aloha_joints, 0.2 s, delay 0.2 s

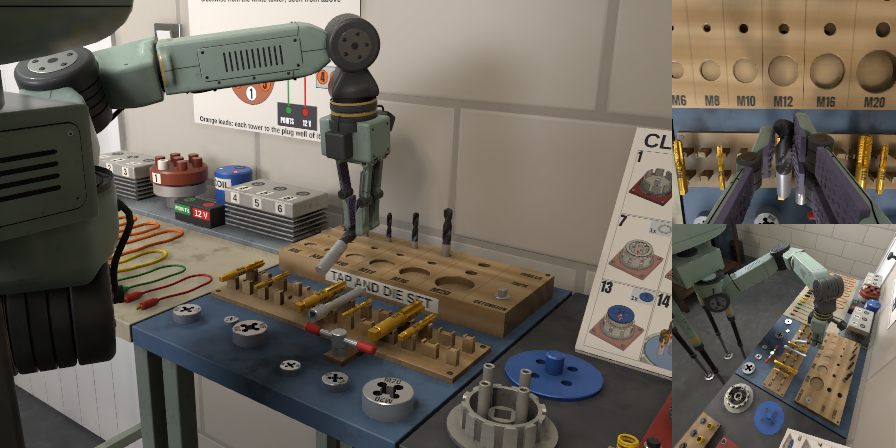R joints -59 111 78 100 72 93 -45, 728 43 126, 11 0 -99, 1 -100 0, 16. Torso joints 619. Base. Camera -40 -521 416, 75 59 -30, 62 -78 1
[-1.034, 1.930, 1.362, 1.752, 1.255, 1.627, -0.788, 0.14, 0.619, 0.000, 0.000, 0.000]

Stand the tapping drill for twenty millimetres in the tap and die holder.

[-0.945, 1.892, 1.296, 1.801, 1.506, 1.514, -0.925, 0.00, 0.618, 0.000, 0.000, 0.000]
